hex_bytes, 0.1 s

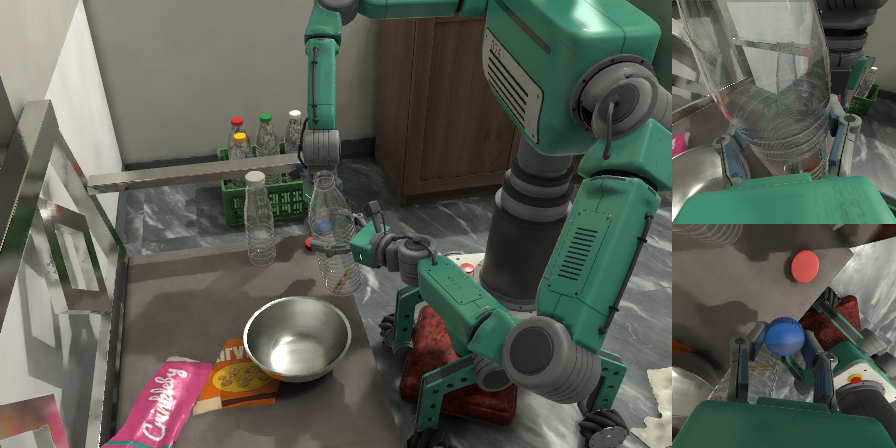R -27 879 1129, 1 100 1, 82 -2 57, 40. L -11 781 1000, -74 18 64, 62 -17 77, 87. Camera 988, 0 61 79, 100 0 0

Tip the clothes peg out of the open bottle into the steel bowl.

7FC802900800800800BC87F77FD7DB81D7FB7F1428
